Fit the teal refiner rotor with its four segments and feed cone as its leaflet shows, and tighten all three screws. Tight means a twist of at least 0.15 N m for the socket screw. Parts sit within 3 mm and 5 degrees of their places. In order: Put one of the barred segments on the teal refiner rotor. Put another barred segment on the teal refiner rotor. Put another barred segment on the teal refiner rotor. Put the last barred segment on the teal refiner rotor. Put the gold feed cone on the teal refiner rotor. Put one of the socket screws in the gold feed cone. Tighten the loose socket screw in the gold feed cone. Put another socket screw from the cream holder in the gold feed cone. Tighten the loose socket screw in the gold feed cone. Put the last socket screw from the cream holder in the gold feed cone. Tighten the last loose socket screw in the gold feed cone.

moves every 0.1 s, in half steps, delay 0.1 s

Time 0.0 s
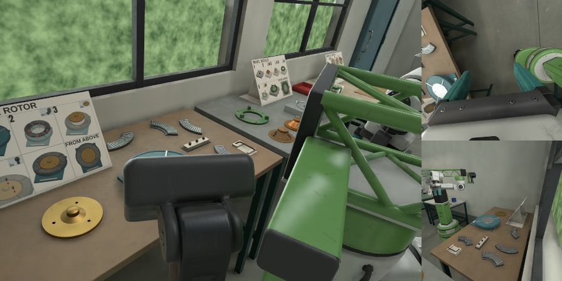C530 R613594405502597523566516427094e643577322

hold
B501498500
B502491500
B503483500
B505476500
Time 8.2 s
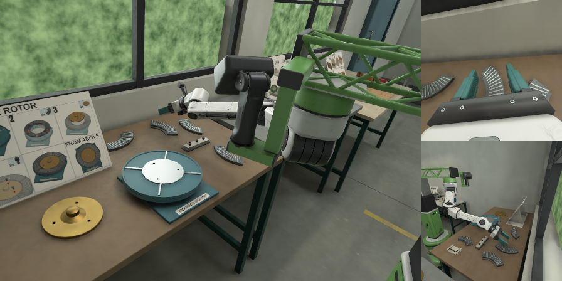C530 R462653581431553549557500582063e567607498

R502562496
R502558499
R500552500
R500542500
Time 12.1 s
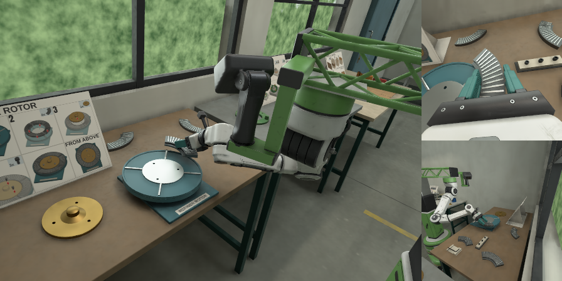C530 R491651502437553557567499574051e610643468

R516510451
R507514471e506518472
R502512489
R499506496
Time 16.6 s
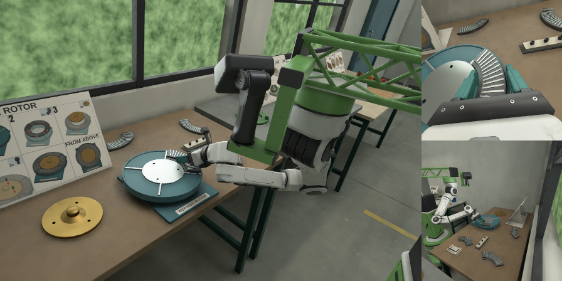C530 R494658492438552559568499573062e611648461

R507476507
R518464517499502498500
R540466531498504497500e530468513
R558474548494504494500e552458506
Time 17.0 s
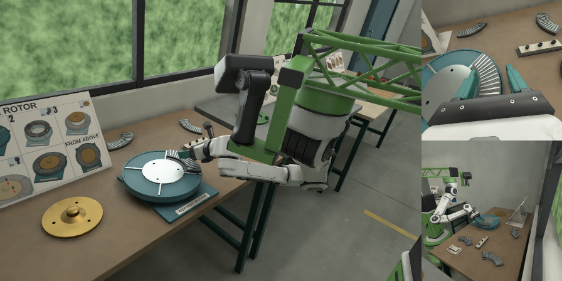C530 R498652496440554559569499572062e615644464

R574486561493504493500e567446499
R583496567493504493500e575438494
R587498570493506493500e573436490
R588498571492506491500e565432490
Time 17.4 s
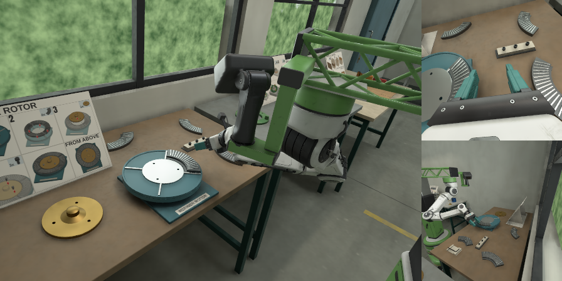C530 R515651510445560558572499570062e630631462

R588500571492506491500e558430490
R584502569493506493500e550434489
R571514556494504494500e537452487
R556526545494504494500e523474487
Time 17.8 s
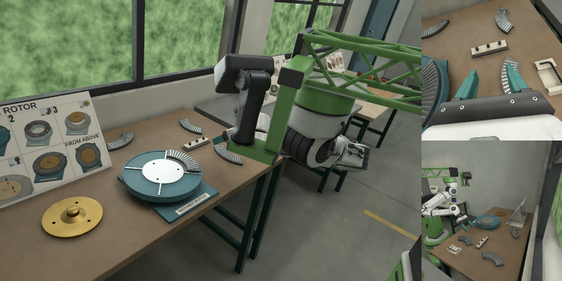C530 R533652525450566556574499567062e641618460

R533538528
R516540513
R504530502
R500516500
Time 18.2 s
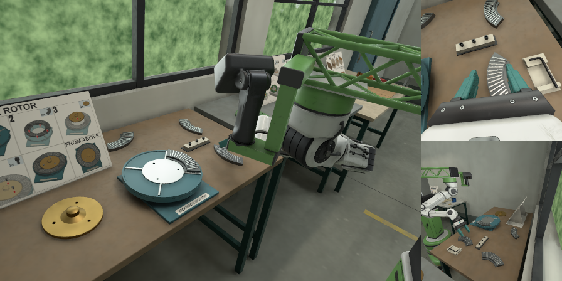C530 R538660529452568556575499566062e642619457

R500508500
hold
hold
R500506500
R499518503497500499500
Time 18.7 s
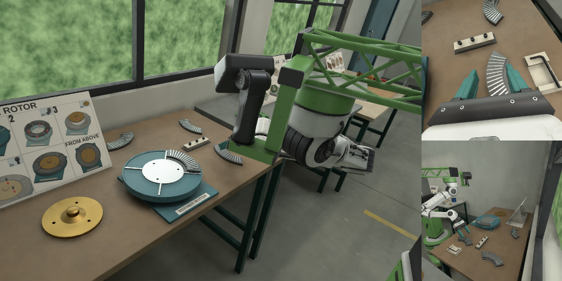C530 R538661529452568556575498566062e641620457

R499530503497498499500
R499540503497498499500
R499538503
R499530503
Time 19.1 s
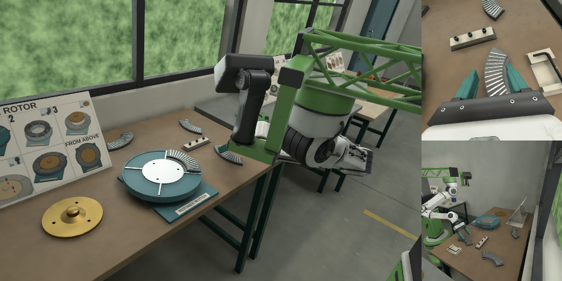C530 R538668529452569554574499567062e640623457

R500520500
R502512499
hold
hold
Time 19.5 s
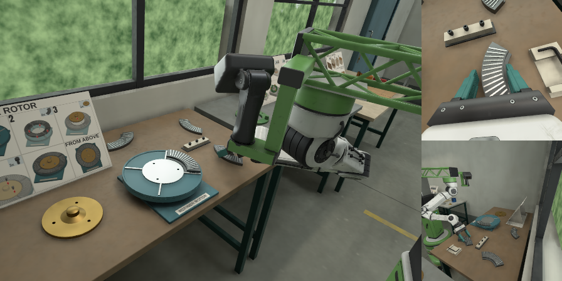C530 R538672530452569554574499567062e639625456

hold
R500502500500500500476
hold
hold
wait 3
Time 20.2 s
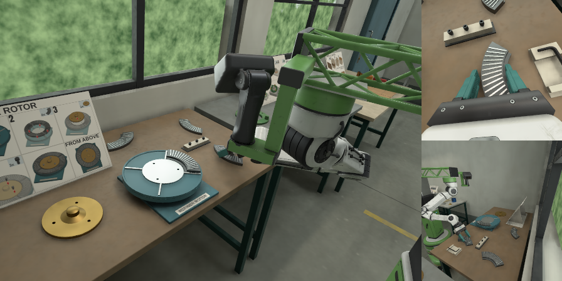C530 R538672530452569555574499567051e639625456

hold
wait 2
R500496500e500502500
R500486500e502496503
R500460500e507476510
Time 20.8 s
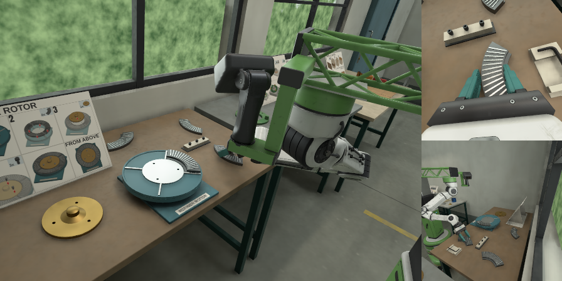C530 R538672530452569554574499567051e639625456

R499434498e511460517
R495414496503502501500e509456521
R486414493501506502500
R471430488503514501500
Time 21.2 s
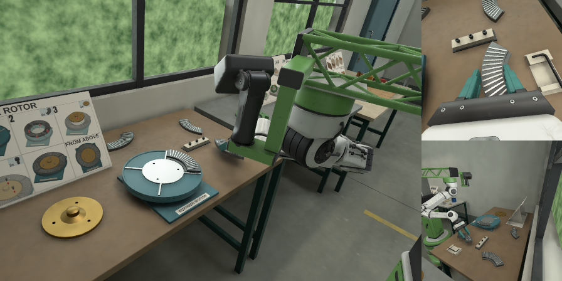C530 R537658529453569555576500566051e641616461

R456456481503524501500
R441476477501530502500
R434488472501534502500
R430494470503536501500
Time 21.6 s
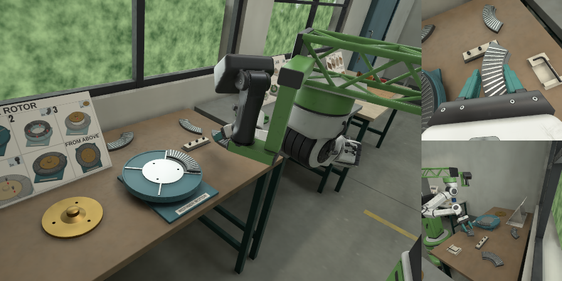C530 R527651525464569562587500550051e627624471

R429496468503536501500e378552552
R430496470501536502500
R430496467500536500500
R430494467502538499500
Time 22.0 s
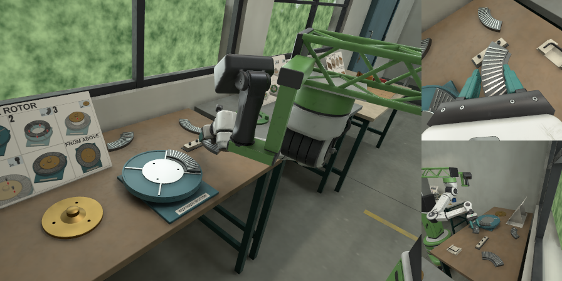C530 R512651519482569570597500525051e600633481

R432496466503536501500e368514525
R441498469501530502500e401452549
R453496476500524500500e422376578
R459492482502522499500e423352575
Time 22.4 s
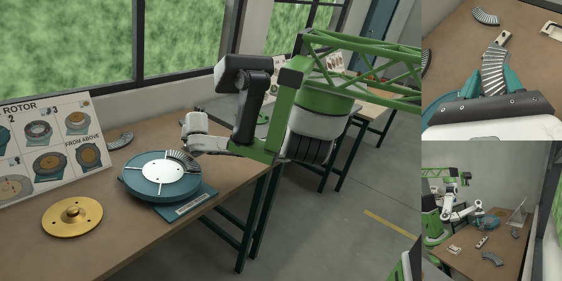C530 R498651512500569572600500500051e577623492

R453494476502526499500e400360552
R441494469502532499500e373376526
R435490467502536499500e364402501
R434492465500536500500e371426482
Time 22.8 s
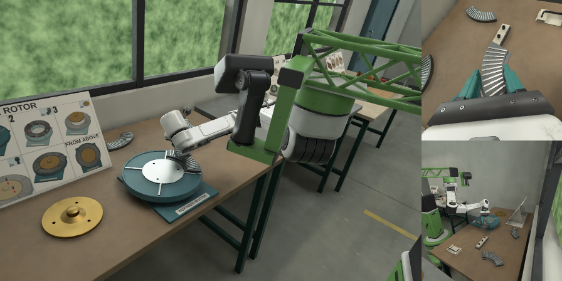C530 R486651506516569571598500478051e551598498

R431492464500536500500e379442470
R431492464502536499500e383460457
R430492463502534499500e389472449
R432494463500534500500e401480445
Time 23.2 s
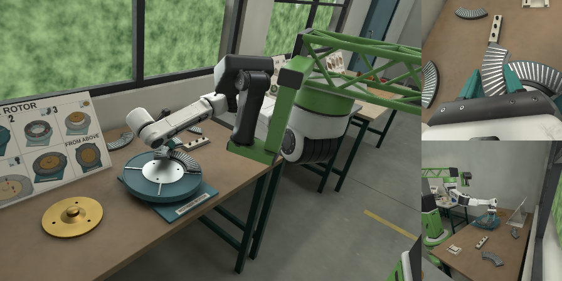C530 R472651499536569563587499452051e526589489

R439500466500530500500e413486445
R450502471500526500500e426482446
R465506480500518500500e445488457
R482512491501508502500e469494475
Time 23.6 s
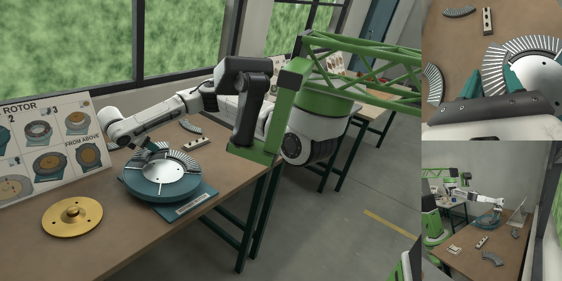C530 R459652492549569554575499433051e510586478

R492516496500502500500e487498487
R499506498e487494492
R501502497e495494496
Re496492498
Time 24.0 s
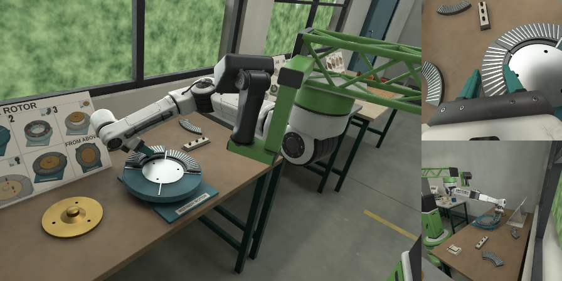C530 R458656491550569553573500432051e508586476

hold
R499494498
hold
hold
R500498500
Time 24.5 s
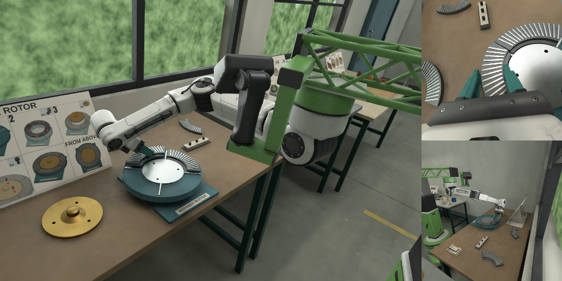C530 R458656491549569553573500432051e508585476

R500500500e494492499
R501504497497500499500e493484497
R501504497e493486497
R499506498e491488494
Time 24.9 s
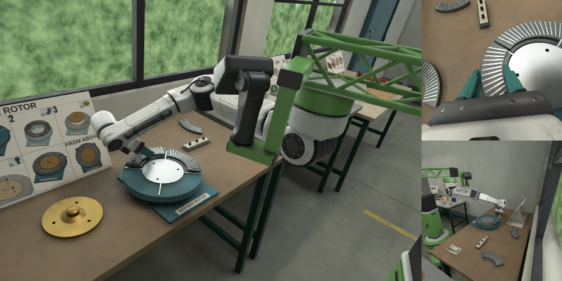C530 R458658491549570552573499432051e507583476

R500506500e490488492
R499502498e493488493
R500500500e492490496
Re499498498
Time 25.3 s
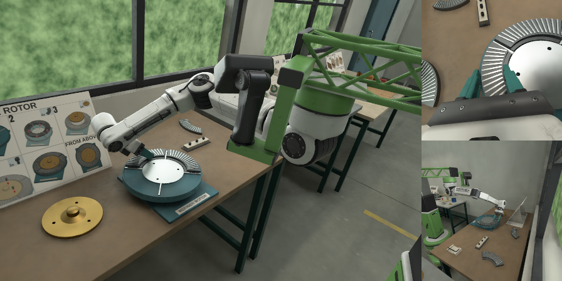C530 R458659491549570552573499432051e505581474

hold
hold
hold
R499494498
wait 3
R501500502500500500514
R501500502500500500511
hold
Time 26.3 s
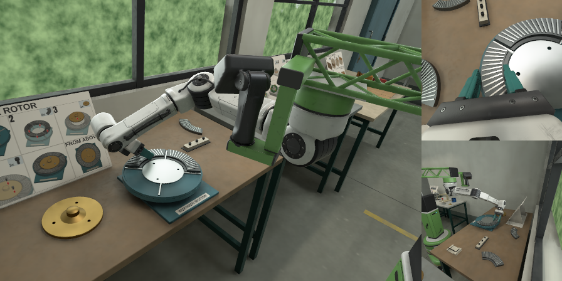C530 R458659491549570552573499432051e506582474

hold
R502500499
hold
hold
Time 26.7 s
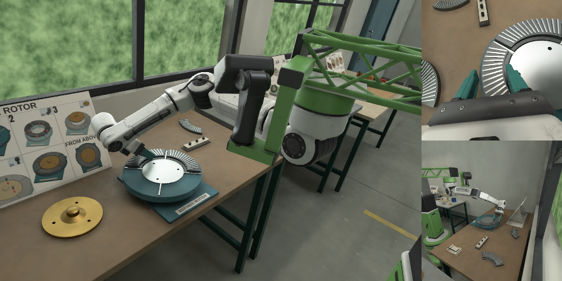C530 R458659491549570552573499432062e506582474

hold
R500496500
R501490502
R503476505500498500500
R507464514500494500500
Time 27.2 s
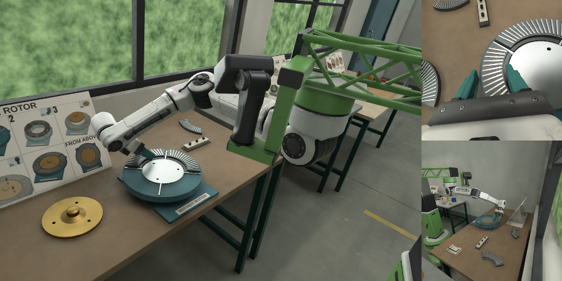C530 R458658492549570552573499432062e506580475

R513462534502486499500
R519470554503476498500e536462529
R526484572503470498500e548464536
R529494584503466498500e558472541
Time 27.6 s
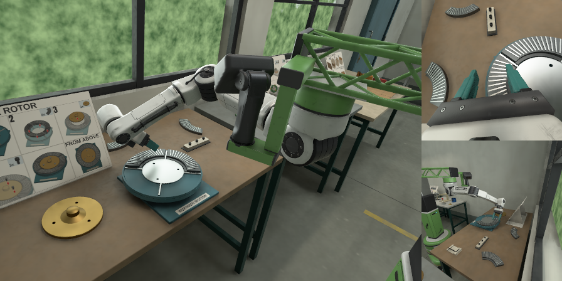C530 R461651501542568559582499443062e514573481

R531500587504462499500e565480543
R531498587506462498500e567478540
R531498587506462498500e573490541
R530500586506462498500e584502543
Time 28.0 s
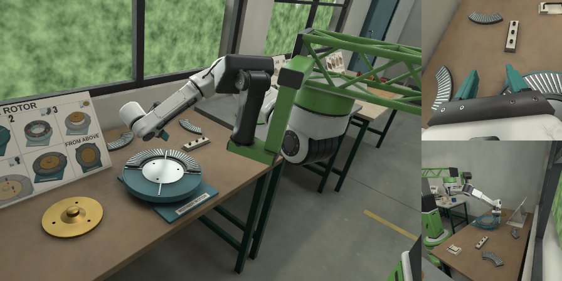C530 R468650520525566571594499467062e529569490

R530500586504462499500e590512541
R529500587504462499500e595518538
R530498586506462501500e599520533
R529498584506462501500e599518526
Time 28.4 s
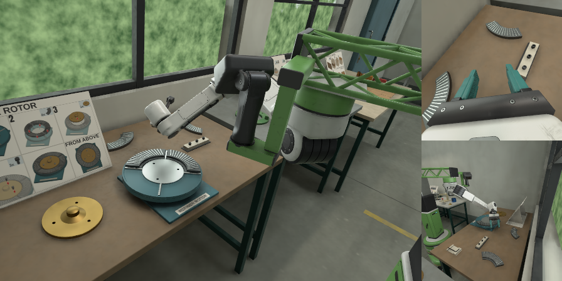C530 R474651538504563578600499495062e549572498

R529500584506462501500e600524520
R527500585506462501500e596530515
R530498586507462503500
R529498584505460504500
